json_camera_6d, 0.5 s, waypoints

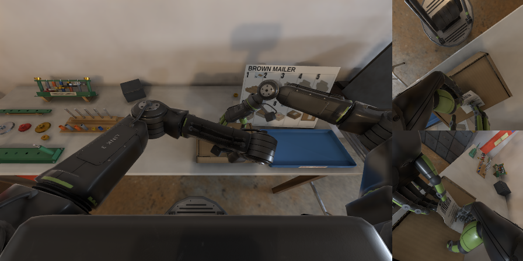R 167 -3 606, 11 61 78, -99 4 11, 58, tips 15 10 125, 21 83 125, 4 82 124, -13 84 121, -27 87 109. L 132 48 545, -6 -46 89, -3 -89 -46, 0, tips 16 -39 124, 22 -52 125, 1 -53 126, -12 -49 122, -28 -51 109. Base. Head 0 55. Camera 1298, 0 -57 -82
{"right": {"position": [0.167, -0.003, 0.606], "rotation": [-0.036, 0.790, -0.612, -0.993, 0.040, 0.111], "gripper": 0.058, "thumb": [0.015, 0.010, 0.125], "index": [0.021, 0.083, 0.125], "middle": [0.004, 0.082, 0.124], "ring": [-0.013, 0.084, 0.121], "little": [-0.027, 0.087, 0.109]}, "left": {"position": [0.132, 0.048, 0.545], "rotation": [-0.998, 0.055, -0.037, -0.032, -0.889, -0.457], "gripper": 0.000, "thumb": [0.016, -0.039, 0.124], "index": [0.022, -0.052, 0.125], "middle": [0.001, -0.053, 0.126], "ring": [-0.012, -0.049, 0.122], "little": [-0.028, -0.051, 0.109]}, "base": [0.000, 0.000, 0.000], "head": [0.001, 0.960]}

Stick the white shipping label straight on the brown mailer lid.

{"right": {"position": [0.169, 0.002, 0.612], "rotation": [-0.039, 0.784, -0.619, -0.990, 0.052, 0.129], "gripper": 0.064, "thumb": [0.015, 0.010, 0.125], "index": [0.021, 0.086, 0.126], "middle": [0.002, 0.091, 0.127], "ring": [-0.013, 0.085, 0.121], "little": [-0.027, 0.087, 0.109]}, "left": {"position": [0.133, 0.067, 0.531], "rotation": [-0.998, 0.057, -0.039, -0.039, -0.929, -0.368], "gripper": 0.026, "thumb": [0.015, -0.029, 0.125], "index": [0.020, -0.070, 0.124], "middle": [0.005, -0.070, 0.125], "ring": [-0.012, -0.066, 0.122], "little": [-0.028, -0.066, 0.109]}, "base": [0.000, 0.000, 0.000], "head": [0.000, 0.959]}
